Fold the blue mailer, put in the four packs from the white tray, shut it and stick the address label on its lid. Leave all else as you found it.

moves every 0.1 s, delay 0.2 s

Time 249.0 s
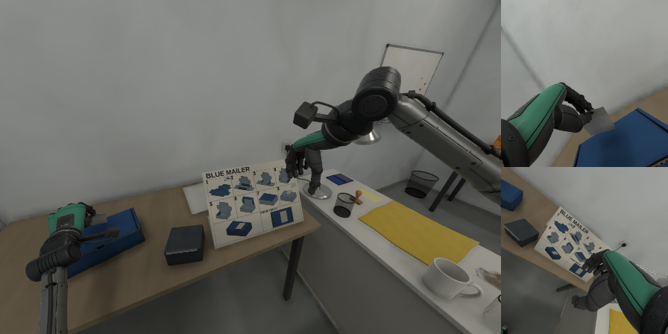C527 R529557336500600498464502593060t515510624i521584625m504584626r487585621l473586609e604551282 L362606355457564564535577446000t516459623i527451625m507448625r490457557l479459552e438614244

L499518500499500499500t504466481i492516492l500499499
L499529500497500499500i495518490r500499499
L500530500497500499500
L500528500498500499500i494519490
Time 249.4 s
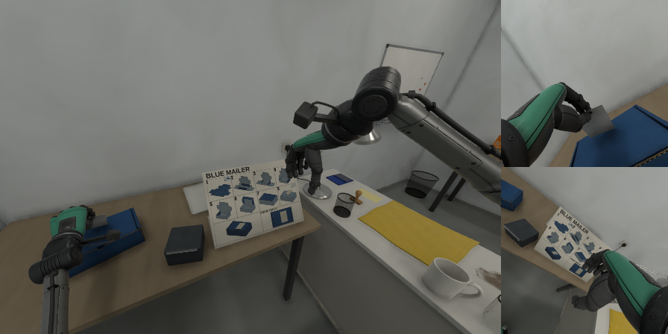C527 R529557336500600498464502593060t515510624i521584625m504584626r487585621l473586609e604551282 L362612355458565563536576445000t515459624i524449625m506448624r490457557l478458551e438614244

L500525500498500498500
L500523500
L499521500498500499500
L499517500i494517491
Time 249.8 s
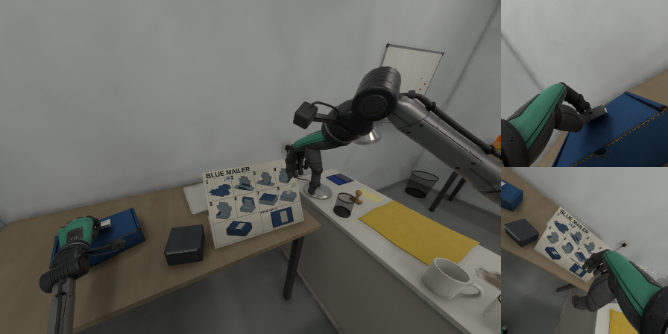C527 R529557336500600498464502593060t515510624i521584625m504584626r487585621l473586609e604551282 L362623355459568561537573443000t515459623i524450625m506449624r490457556l478458551e437614243

L500509500499500499500
hold
hold
hold
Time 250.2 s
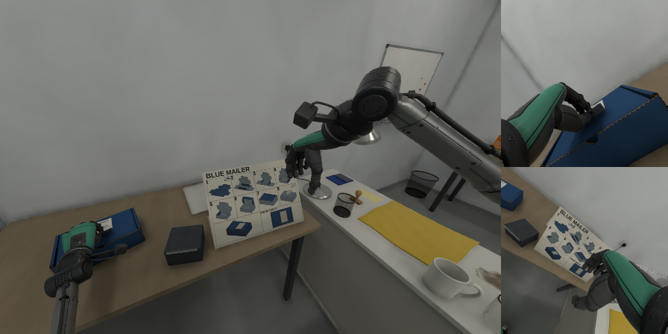C527 R529557336500600498464502593060t515510624i521584625m504584626r487585621l473586609e604551283 L362627355460569560538572442000t515459623i525450625m506449624r490457556l478458551e437614243

L503502497
L505502494499498499500t503474487i495513494m499511494
L504501497494498496500t501491496i498505498m500504498e506499503
L500499502488499492500t500501500i501500500m500499500e494496510
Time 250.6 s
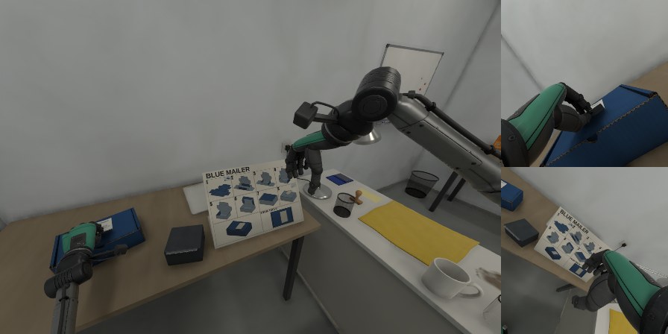C527 R529557336500600498464502593060t515510624i521584625m504584626r487585621l473586609e604551282 L363628353460569560539572442000t515459623i524449625m507449624r490457556l478458551e439615242

L496497505484500489500t500501500i502499500e482494513
L496498507483500489500t500499500i501500500e478492515
L495498507484500489500t500499499i500499499m500499500e473490515
L495499507484500489500t500501499i500498499m500497500e471487516
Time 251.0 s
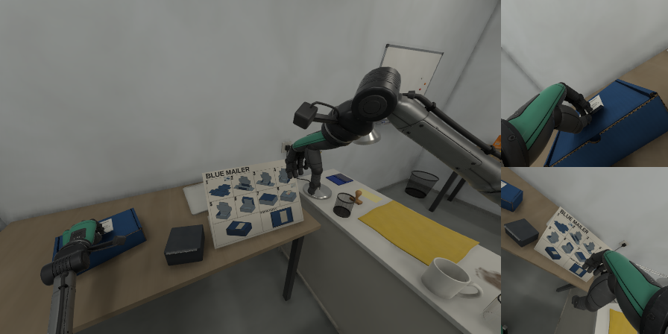C527 R529557336500600498464502593060t515510624i521584625m504584626r487585621l473586609e604551283 L362627354469584545547555431000t515462624i525448625m507448624r490457556l478458551e434612246

L495500505484500488500t500508500i501489500m500490501r500501502l500501501e469484517
L495501505484500489500t500505501i500492501m500495501r500500503l500500503e470481518
L495503505484500489500t500511501i499489501m500492501r500502505l500502505e475479522
L495502506484500489500i498497500r500500504l500501503
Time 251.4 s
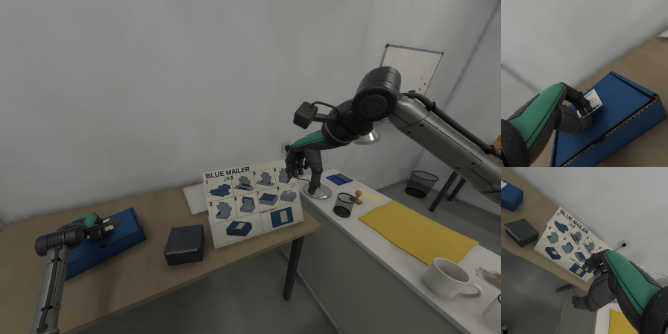C527 R529557336500600498464502593060t515510624i521584625m504584626r487585621l473586609e604551282 L361628356483595525554530422012t516467624i526440625m507441625r490457558l478459552e422607253

L496503506484500488500t499513500i499493500m500491500r500503504l501502505
L496503506484500489500t499509500i499499500m500496500r500502503
L496503505484500489500t499512500i500493500m500493500r500502504l501501503
L498503504485501490500i500496500r500500502
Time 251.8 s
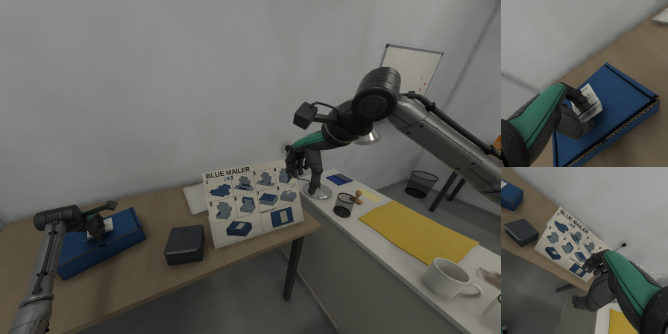C527 R529557336500600498464502593060t515510624i521584625m504584626r487585621l473586609e604551282 L360629357498600503557504418027t515476624i524434625m507434625r490460563l479461558e415596264

L502503498491501493500t500514500i500488501m499488501r500500502l500500501
L506503491t500506500i500489501m500491501
L508503487499500500500t501503500i500484501m499486501
L508503488t501504501i500481500m500483500
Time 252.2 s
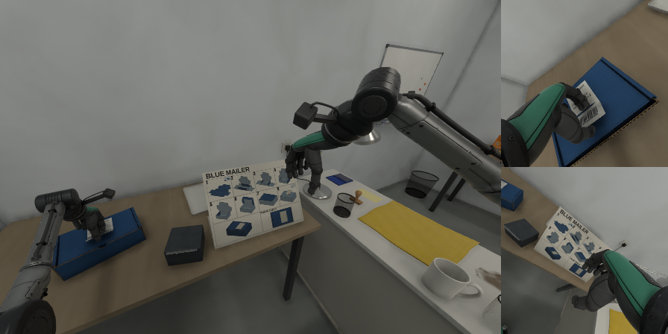C527 R529557336500600498464502593060t515510624i521584625m504584626r487585621l473586609e604551283 L360628357508599491556488418046t514488624i523428625m506426625r490460566l479461559e412588270

L506504492498500499500t500510501i500478499m499478499
Lt500515500i499475497m500475497
Li499476496m500477497
Li499481496m500483498
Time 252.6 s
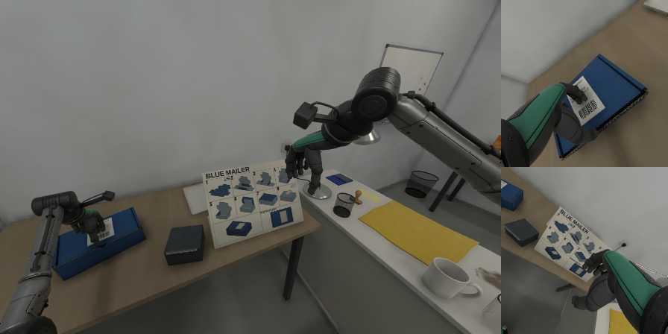C527 R529557336500600498464502593060t515510624i521584625m504584626r487585621l473586609e604551283 L363628354508599490556487418075t515496625i523407625m506405624r490460566l479461559e413592268

Li500495499
L495501502500500500500i501509503m500492501
L487495505501500500500i501514504m500494501
L477493508503500501500m501497502
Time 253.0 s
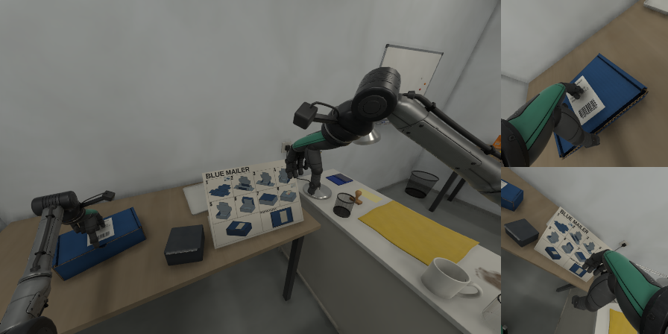C527 R529557336500600498464502593060t515510624i521584625m504584626r487585621l473586609e604551283 L362627354507599490556488418094t515502624i523392622m506395623r490460566l479461559e413592267

L470495511504500502500i500506501m501505502
L474503508504500503500m500511502
L485511505m500511501
L495513502
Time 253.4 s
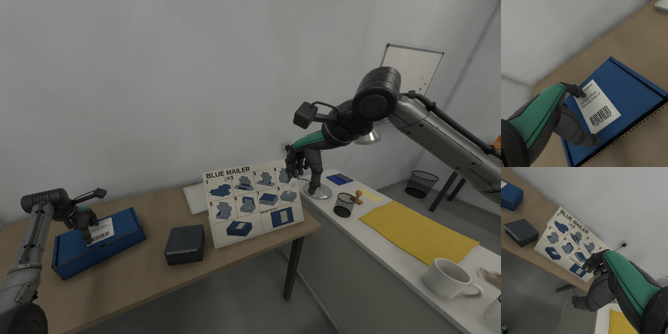C527 R529557336500600498464502593060t515510624i521584625m504584626r487585621l473586609e604551282 L352627357505600493556492418088t515502624i523404625m507396625r490460566l479461559e409585270

Lm500503500
L506505504m500502501
L517497514
L523497519
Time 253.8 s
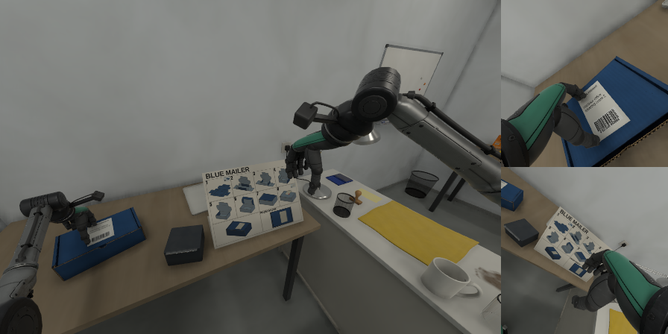C527 R529557336500600498464502593060t515510624i521584625m504584626r487585621l473586609e604551283 L351628358503600496556495418085t515503624i523404625m506403624r490460566l479461559e408584270

L520505515m500501501
L512510507
L507510502m500499500
L508505495m502499500
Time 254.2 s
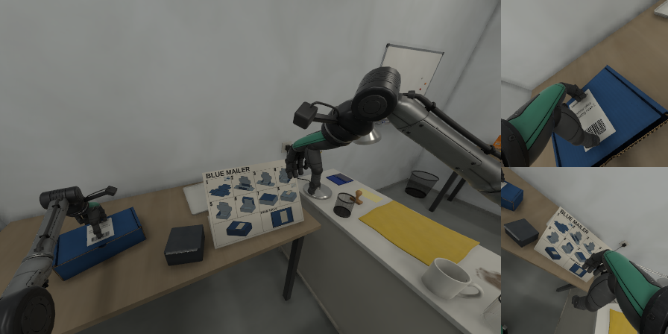C527 R529557336500600498464502593060t515510624i521584625m504584626r487585621l473586609e604551283 L357628364503600495557495418084t515503624i523404625m505405625r490460566l479461559e411583273

L515496485m503499501
L524492474
L531491465m501501501
L529499467m500501500
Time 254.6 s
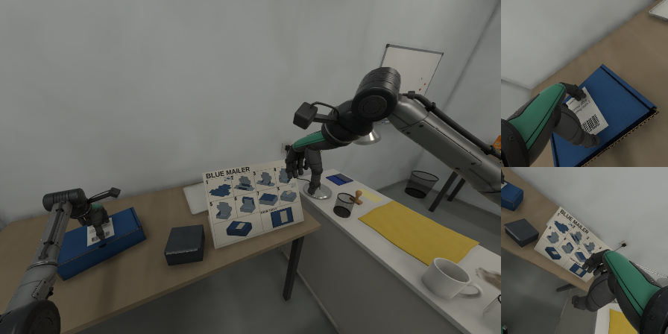C527 R529557335500600498464502593060t515510624i521584625m504584626r487585621l473586609e604551282 L363627359503600495556494418084t515503624i523404625m507403625r490460566l479461559e415591268

L520510477
L509514489
L503510497
L495502494m499500500
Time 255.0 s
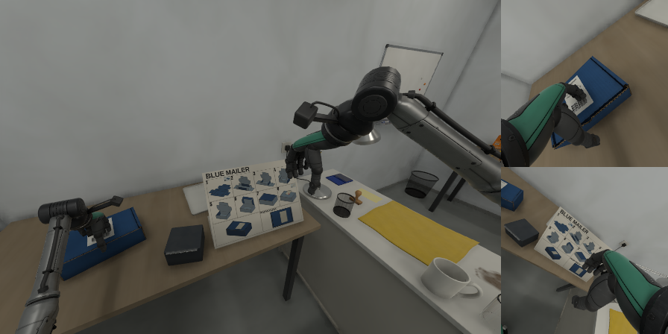C527 R529557336500600498464502593060t515510624i521584625m504584626r487585621l473586609e604551283 L371628350503600496556494418084t515503624i523404625m507403625r490460566l479461559e419601260

L484494484
L478495479
L482503484
L490510490
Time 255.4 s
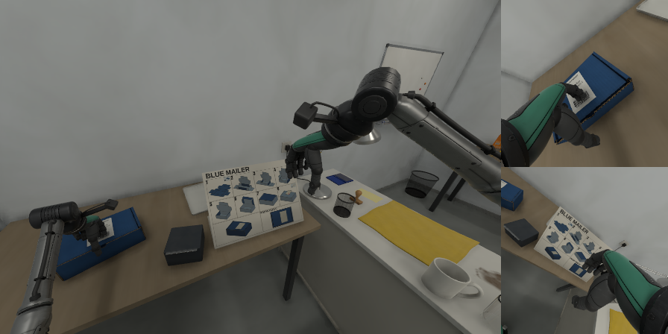C527 R529557336500600498464502593060t515510624i521584625m504584626r487585621l473586609e604551282 L367627345504600495556494418084t515503624i523404625m506403625r490460566l479461559e417602257

L496507496
L499501498
L499494500
L498481498500499500500t500499500i500501500m499502501
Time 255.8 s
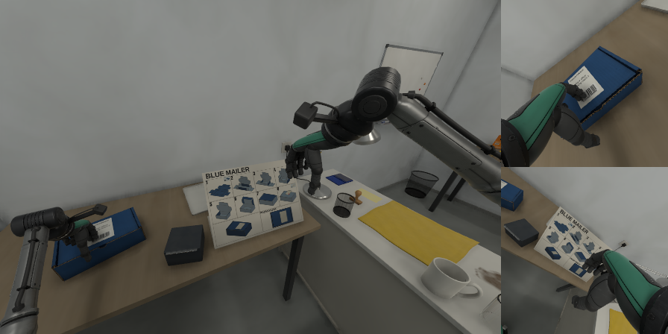C527 R529557336500600498464502593060t515510624i521584625m504584626r487585621l473586609e604551283 L364628343503600496556494417084t515503624i523404625m507403625r490460566l479461559e416603256

L497465495
L496460484504500503500t500494500i500506500m500505500
L492465471508500506500m500505500
L488474460512500508500t500494500i500506500m500509500
